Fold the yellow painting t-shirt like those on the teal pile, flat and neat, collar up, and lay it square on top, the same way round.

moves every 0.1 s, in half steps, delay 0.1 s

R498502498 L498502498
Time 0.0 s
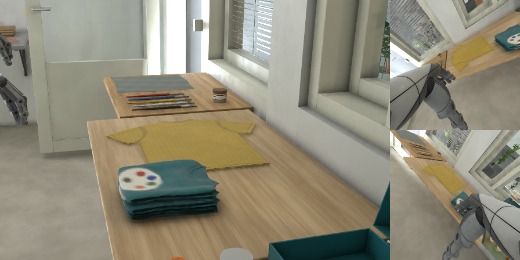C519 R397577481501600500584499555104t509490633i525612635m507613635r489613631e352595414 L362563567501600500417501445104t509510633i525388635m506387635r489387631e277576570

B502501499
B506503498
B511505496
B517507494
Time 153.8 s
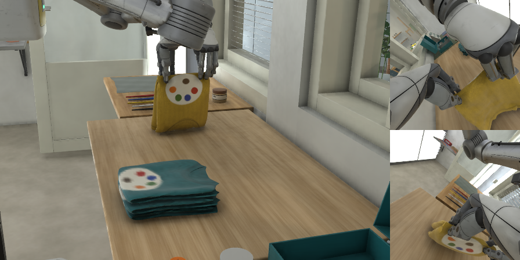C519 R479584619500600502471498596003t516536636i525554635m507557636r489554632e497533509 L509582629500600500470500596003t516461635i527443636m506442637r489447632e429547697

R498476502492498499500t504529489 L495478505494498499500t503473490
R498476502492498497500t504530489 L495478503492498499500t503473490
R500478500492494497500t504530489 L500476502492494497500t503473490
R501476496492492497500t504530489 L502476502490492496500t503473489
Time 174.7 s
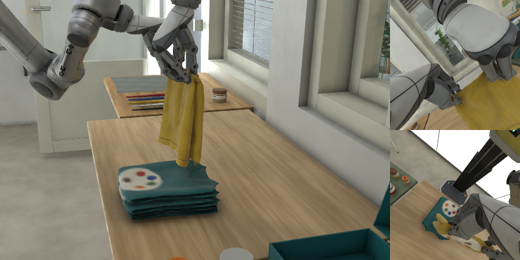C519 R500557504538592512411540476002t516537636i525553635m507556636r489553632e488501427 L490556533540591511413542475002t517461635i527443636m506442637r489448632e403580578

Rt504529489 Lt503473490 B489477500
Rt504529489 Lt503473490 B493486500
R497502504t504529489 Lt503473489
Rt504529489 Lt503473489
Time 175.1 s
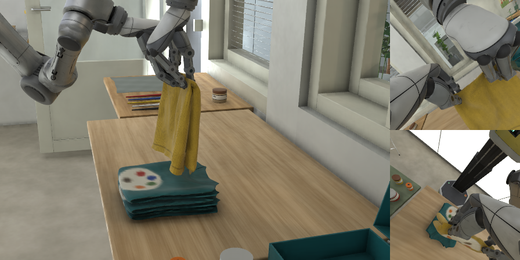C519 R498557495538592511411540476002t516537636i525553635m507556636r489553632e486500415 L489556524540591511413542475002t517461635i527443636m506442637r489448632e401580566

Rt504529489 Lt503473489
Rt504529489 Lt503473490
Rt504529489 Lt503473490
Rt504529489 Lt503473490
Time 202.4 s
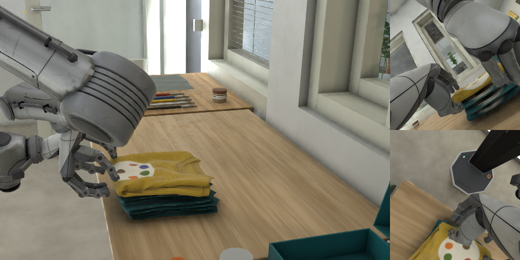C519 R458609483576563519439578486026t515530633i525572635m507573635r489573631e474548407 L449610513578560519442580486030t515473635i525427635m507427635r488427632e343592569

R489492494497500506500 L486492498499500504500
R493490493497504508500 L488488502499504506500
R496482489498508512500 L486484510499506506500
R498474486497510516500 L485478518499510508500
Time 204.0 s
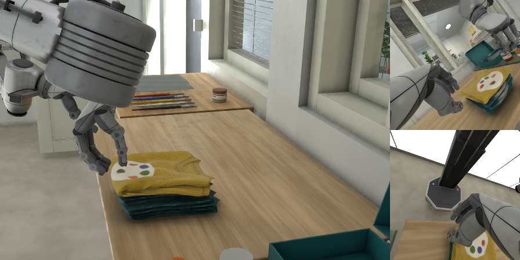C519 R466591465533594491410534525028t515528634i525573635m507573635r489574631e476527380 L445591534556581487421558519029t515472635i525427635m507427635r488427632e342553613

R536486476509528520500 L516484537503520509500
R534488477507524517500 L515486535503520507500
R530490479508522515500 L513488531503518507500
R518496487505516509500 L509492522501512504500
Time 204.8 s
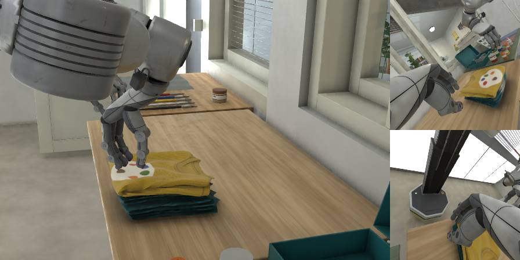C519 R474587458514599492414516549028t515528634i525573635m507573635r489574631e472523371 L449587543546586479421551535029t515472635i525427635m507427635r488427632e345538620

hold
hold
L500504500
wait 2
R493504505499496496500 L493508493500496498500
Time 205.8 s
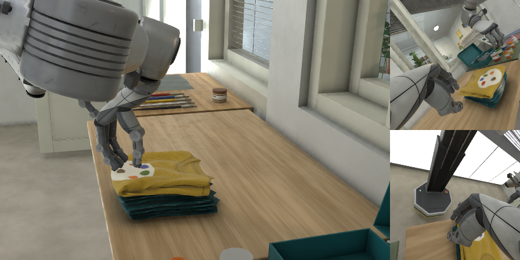C519 R471589461522597491411524539028t515528634i525573635m507573635r489574631e474525376 L446591539551585483420553527029t515472635i525427635m507427635r488427632e343546616

R475518518494478485500 L479532466497480493500e494548475
R474518520495478483500 L482532465499480492500e493554468
R474520522495478481500 L482534463499478492500e492560460
R476524522495476481500 L484536461499476492500e494564452
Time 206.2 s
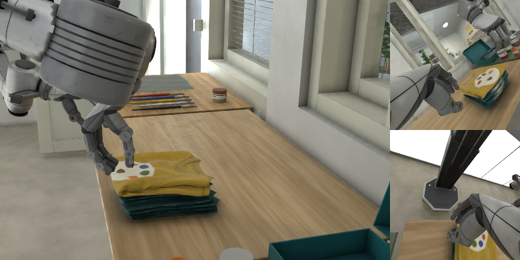C519 R467592466536593492410537523028t515528634i525573635m507573635r489574631e476529384 L442597531557581490420558513029t515472635i525427635m507427635r488427632e340561607

R476526522497474481500 L486536459499476494500
R478526525497474481500 L491536458499478494500
R480528523499476482500 L493538458501478494500
R484528522501478482500 L496538461501480494500
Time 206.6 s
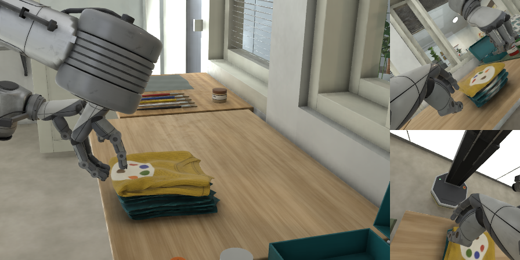C519 R463597472550587498413550505028t515528634i525573635m507573635r489574631e478534393 L441604523562578500422562499029t515472635i525427635m507427635r488427632e337577592

R487530520501478482500 L498536461501480494500
R489532520501478482500 L500534462501480494500
R489530520501480484500 L502534464501482494500
R489528518502480486500 L504532466501484496500e511534445
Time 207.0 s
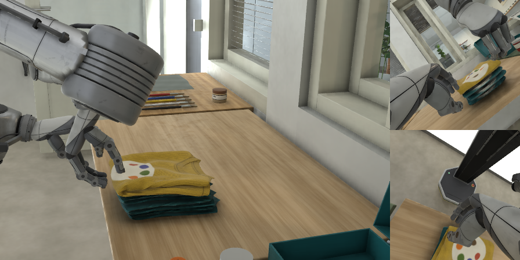C519 R461602476559580506420560493028t515528634i525573635m507573635r489574631e477538399 L441610516564576508425565490029t515472635i525427635m507427635r488427632e336585580

R491528515502482486500 L504528466501486496500
R494526513502486488500 L505526468500488498500
R496524513504486490500 L505524470500490498500
R496520512503488492500 L504520476500492498500
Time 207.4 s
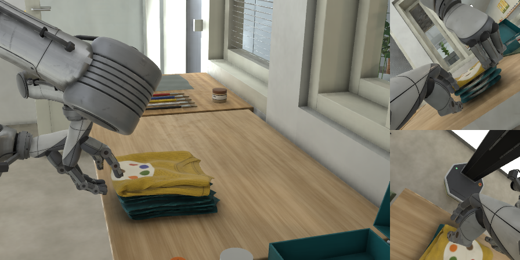C519 R460608481566574516428568484028t515528634i525573635m507573635r489574631e476544404 L442616509565574516428567482029t515472635i525427635m507427635r488427632e338593566

R497516508503492494500 L505516481500494498500
R499512504501496496500 L506510491500496500500
R504506503500498498500 L506506499
R508502501 L508502501
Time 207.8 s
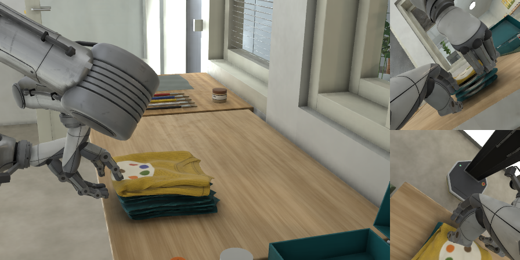C519 R460610482567572519431570481028t515528634i525573635m507573635r489574631e475545405 L443618507565574518429568480029t515472635i525427635m507427635r488427632e339595562

R508502501 L508502501
R508502501 L508502501
R510502504 L508502501
R512502504 L510502504
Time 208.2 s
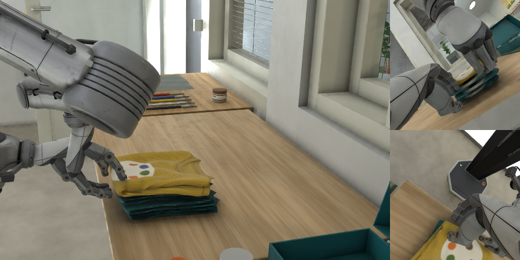C519 R462610483567572519431570481028t515528634i525573635m507573635r489574631e476544405 L446618508565574518429567480029t515472635i525427635m507427635r488427632e341595562

R512500504 L512502504
R513500504 L514502502
R513502504 L514502502
R512502504 L512504502
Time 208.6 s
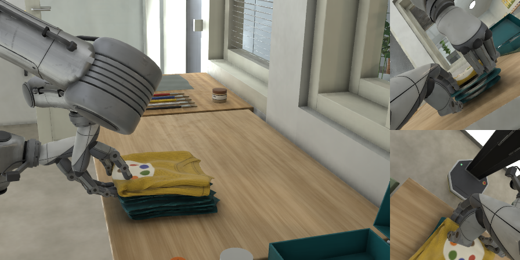C519 R465610484567572519431570481028t515528634i525573635m507573635r489574631e476543405 L448618509565574518429567480029t515472635i525427635m507427635r488427632e342595562

R510502504 L510504502
R510502504 L510504502
R512502504 L512504502i500500501
R510502502 L510504502
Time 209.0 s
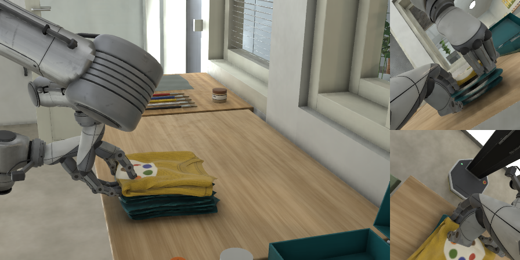C519 R467609484567572519431570481028t515528634i525573635m507573635r489574631e477542405 L451618509565574518429568480029t515472635i525427635m507427635r488427632e344595562

R508502501 L508504503
hold
hold
hold
Li501500500
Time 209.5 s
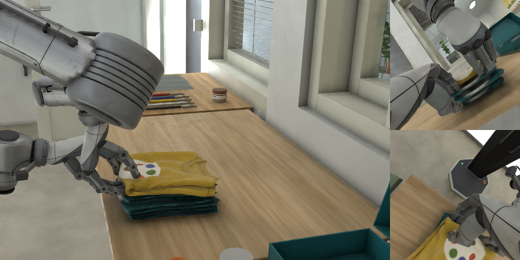C519 R468609485567572519431570481028t515528634i525573635m507573635r489574631e477542405 L452618509565574518429568480029t515472635i525427636m507427635r488427632e345595562

Le491502490
Le467506468
Le450510449
Rt500499500i500501500r500501500 Le447508441
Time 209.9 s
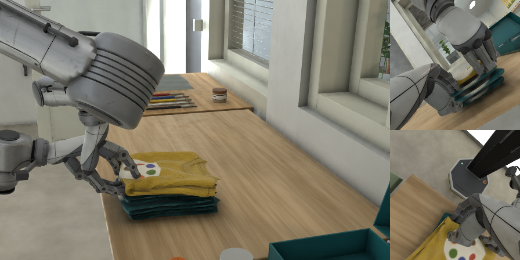C519 R468609485567572519431570481028t515528634i525573635m507573635r489574631e477542405 L452618510565574518429567480029t515472635i526427636m507427635r488427632e339596556

R496502499t499496500i500505500m500504500r500504500 L496502497e454504450
R490500496t499495500i500506500m500505500r500505500 L490502496i499500500e465500466
R485500495 L485502495e473498481
R485498495500502500500 L482502497e479498492
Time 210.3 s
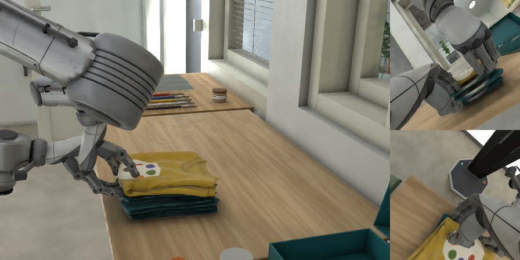C519 R467609484567572519431570481038t514524634i525578635m507578636r489578631e477542405 L450618509565574518429567480029t515472635i525427636m507427635r488427632e331597549

R485498493500504502500r500501500 L482500497500502500500
R485498493 L482500497500504500500
R485498493500504502500 L484498499500504500500
R485496493499504504500 L486498500500504500500
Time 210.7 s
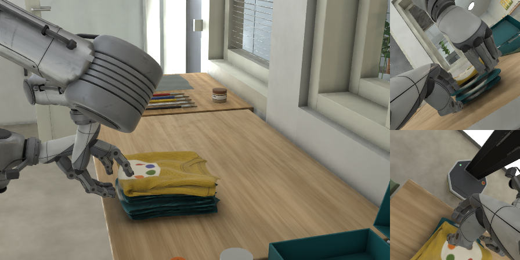C519 R463608483567573518430569483039t514523634i525579635m507578636r489579631e476543404 L447617509565574517428567482029t515472635i525427636m507427635r488427632e328596551

R487496494499506504500 L486498502500504502500
R491496494499506504500 L487498504500506502500
R495494495497508506500 L491496507500508500500
R499490494497508506500 L496494512500508500500
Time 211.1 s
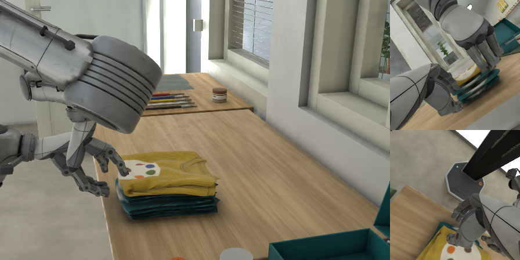C519 R461607481565575515427567485039t514523634i525579635m507578636r489579631e476543404 L445616509565575514427566484029t515472635i525427636m507427635r488427632e326595553

R504488490498512510500 L497492520498512502500
R507488483500516512500 L497488528497518504500
R512484478499520516500 L498484536499522504500
R515482472497522518500e508462465 L496480546500524502500
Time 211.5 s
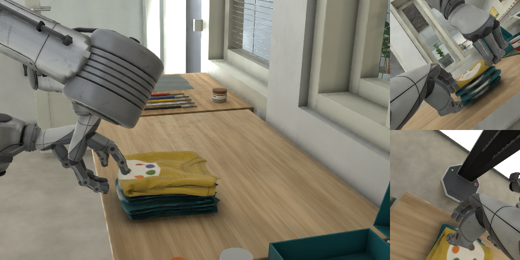C519 R462604478560580508421561492039t514523634i525579635m507578636r489579631e477540401 L444613514564576506424564492029t515472635i525427636m507427635r488427632e325591562

R517480468499524520500e507456457 L495478554500528502500
R520482465500526522500 L498476559502532502500
R522482463502530525500 L502478559502534502500
R523486461502532525500 L505482558500534502500
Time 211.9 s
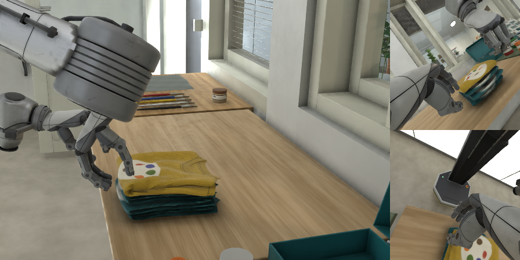C519 R466600470547588497412547507039t514523634i525579635m507578636r489579631e477535392 L444608525562578493423562510029t515472635i525427636m507427635r488427632e325581582

R524488463504530525500 L507484554500532502500
R523492469506530525500 L508490548500532502500
R522496477506530523500 L514496539500532500500
R523500484509528522500 L519502532500530500500
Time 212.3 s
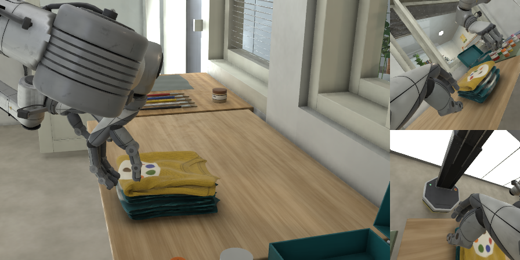C519 R470598463528596492409529529039t514523634i525579635m507578636r489579631e474530381 L445605536557580478426560529029t515472635i525427636m507427635r488427632e325570595

R530504489509528522500 L525506531498530500500e528494517
R538506490511530522500 L533508532500530500500e543494519
R546508493513530522500 L540508531500528500500e560488532
R550510494513530520500 L543508531500528500500e572482542
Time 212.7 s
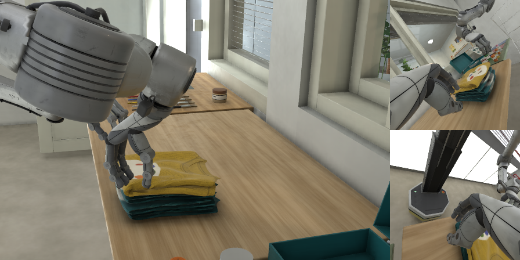C519 R478599460508600495415509552039t514523634i525579635m507578636r489579631e471530374 L452605542550579464435561546029t515472635i525427636m507427635r488427632e331575592

R551512496513530518500 L547508532500528500500e578480541
R551510498515530517500 L548508530502528500500e583478538
R551512500515530517500 L548508526502526500500e584478532
R549512500516528515500 L549508522500524502500e585478528
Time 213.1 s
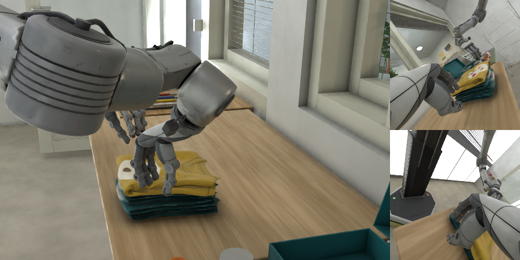C519 R487601460495600504427494568039t514523634i525579635m507578636r489579631e470532372 L461606547543579456445561557029t515472635i525427636m507427635r488427632e343575595

R546512502516526513500 L545506520500522502500e583478524
R542514503514524510500 L542506517502522500500
R536516506513522510500 L537506512502520500500
R530516505513520508500 L533508509500518500500
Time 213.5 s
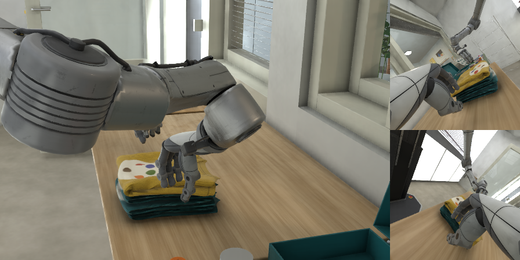C519 R497604461487597518445477580039t514523634i525579635m507578636r489579631e467538372 L472607551533579449457561566029t515472635i525427636m507427635r488427632e364573597

R526516504513520506500 L534512506500516500500
R522520504513518506500 L534514504502516500500
R521522506512516504500 L532514503502516500500
R521522508512516504500 L530516503500514500500
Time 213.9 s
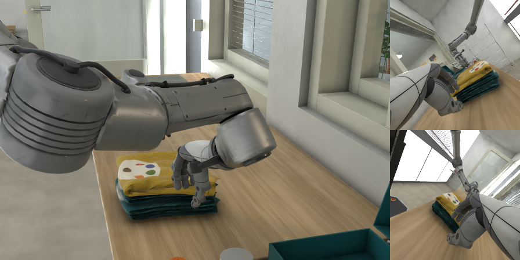C519 R501607463485595528456468584039t514523634i525579635m507578636r489579631e466542373 L478609552527579445464561571029t515472635i525427636m507427635r488427632e374572595

R521522508510516504500 L530518501500512500500
R517524507510514504500 L529518497502512500500
R517524507510512504500 L525518496502512500500
R515526509508512501500 L523520494502510500500
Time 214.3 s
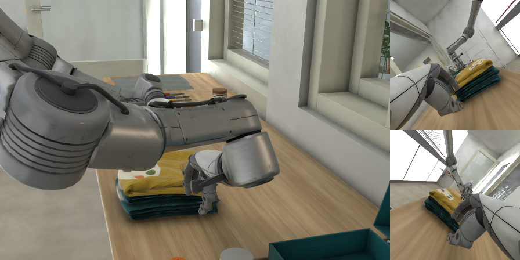C519 R506612465485592536466461585039t514523634i525579635m507578636r489579631e464548375 L484613552522579443472562574029t515472635i525427636m507427635r488427632e387571592

R513524508506512501500 L523520494502508500500
R511522508506510501500 L523518494502508500500
R511520510506508501500 L521516493500508500500
R509520510506508501500 L519518495500506500500
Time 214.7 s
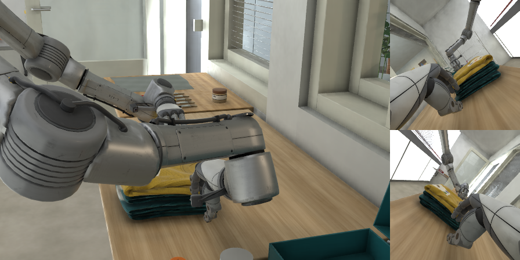C519 R508617467486590542474456586039t514523634i525579635m507578636r489579631e462552377 L488616550518579441476561575029t515472635i525427636m507427635r488427632e398570586

R505516507504506501500 L513514496502504500500
hold
hold
hold
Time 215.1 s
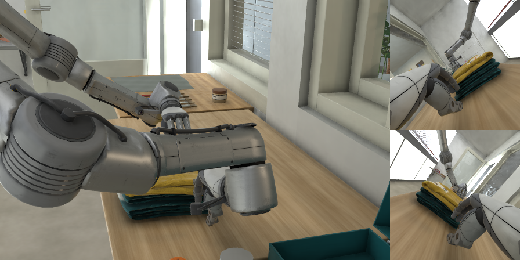C519 R509619468487589545477454586039t514523634i525579635m507578636r489579631e461555379 L490618550516579441478561576029t515472635i525427636m507427635r488427632e404569583

hold
R502502500
R504502501 L502504502
R502500500 L502502502
Re511476492
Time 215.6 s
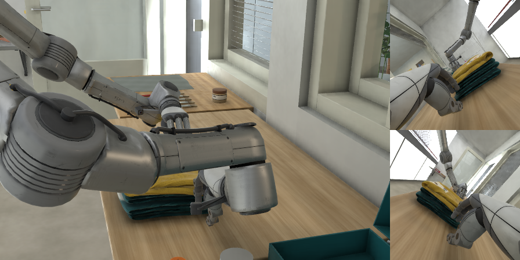C519 R510619468487589544477454586039t514523634i525579635m507578636r489579631e461555380 L490618550516579441478561576029t515472635i525427636m507427635r488427632e404569583

hold
hold
R500504502 L502504498
R499504504 L503504496
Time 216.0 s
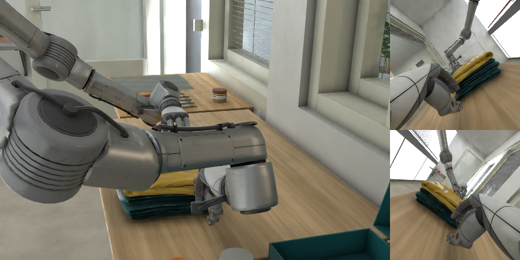C519 R510619468487589544477454586039t514523634i525579635m507578636r489579631e462554380 L490618550516579441478561576029t515472635i525427636m507427635r488427632e404568582

R499506506 L503506492
R497506508 L503506492
R496506510 L502506490
R496506510 L502504488
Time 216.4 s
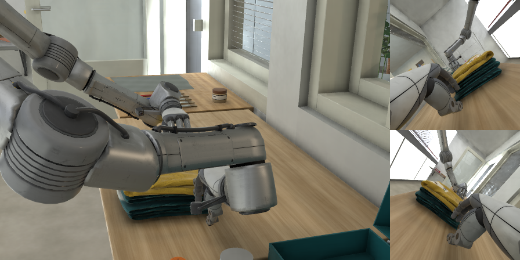C519 R509620470487589544477454586039t514523634i525579635m507578636r489579631e462555381 L491619548516579442478561576029t515472635i525427636m507427635r488427632e404569582

R496504512 L502504488
R496502513 L504504488
R498502514 L504504488
R498502514 L504502487
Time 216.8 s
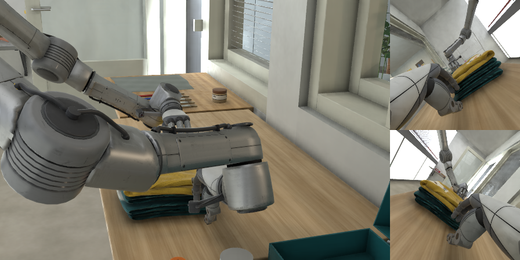C519 R509620472487589544477454586039t514523634i525579635m507578636r489579631e462556382 L491619546516579442478561576029t515472635i525427636m507427635r488427632e404569581

R496500513 L504502488
R495500515 L504502488
R496498513 L506500491
R496498513 L506500491
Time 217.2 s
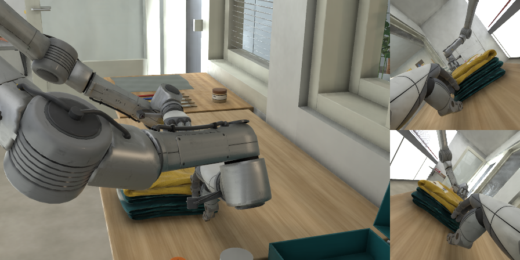C519 R508620476487589544477454586039t514523634i525579635m507578635r489579631e462556383 L492619542516579441478561576029t515472635i525427636m507427635r488427632e405570580

R496500512 L505500493
R496500512m500501500 L503500492
R496500510 L503498494
R497500508
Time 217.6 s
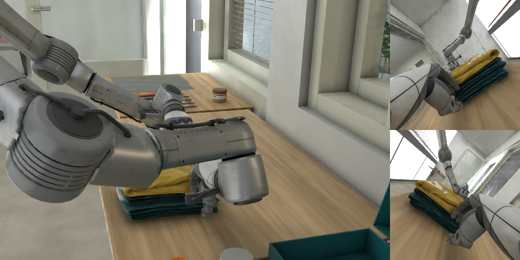C519 R507619478487589545477454586038t514523634i525579635m507577635r489579631e462556384 L493619540516579442478561576029t515472635i525427636m507427635r488427632e405570580

hold
R499500504m500503500 L502502500
Rm500503501
Rm500504501
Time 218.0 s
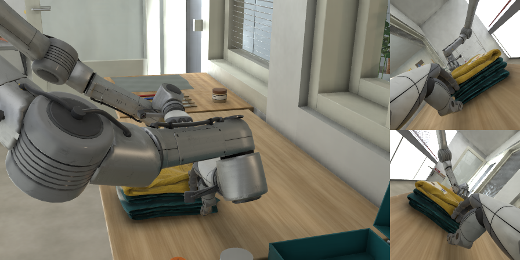C519 R507619479487589545477454586038t514523634i525578635m506577634r489579631e463556384 L493618540517579441478561576028t515472635i525427636m507428635r488427632e405570580

Lm500498501
Rm500504501
hold
Ri501501501m500505502
Lm500497501
Li501499500
Rm500505501 Li501499499
Ri500501500
Rm500506501
Lm500496501
Li499500501
R500502500 L500504500
R501504496 L497504504
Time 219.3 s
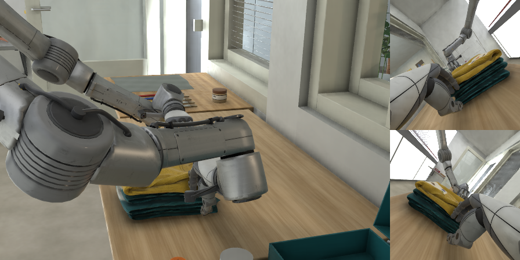C519 R507619479488589545477454586039t514523634i525579636m506578635r489579631e463556384 L493618540517579441478561576029t515472635i525427635m506428635r488427632e405570580

R501504494i499501499 L497504506m500496501
R501502492 L497502508
R504502490i500499500 L498502510
R504502488i500499500m501500500 L498502512m500501500
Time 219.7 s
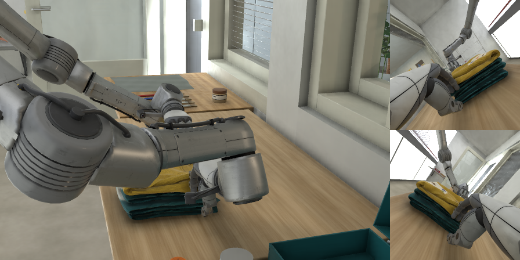C519 R507619477487589545477454586042t514523634i524579635m506583636r489579631e462556383 L493618542516579441478561576030t515472635i524427636m506424636r488427632e404570580

R504502487m500497499 L498502514m500503500
R505502485m500496499e510476486 L495502517
R507502483 L495502517
R507500481m500498500 L497502518
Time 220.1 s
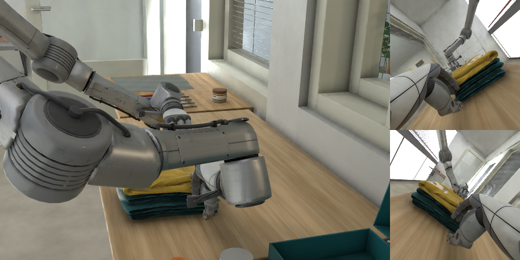C519 R508619474487589545477454586040t514523634i525578635m507580635r489579631e462555382 L492618545517579441478561576029t515472635i524427636m506427636r488427632e404569582

R505498481 L497500520
R505496483 L497496520
R503492482 L495492519502500500500
R503488480 L493488519
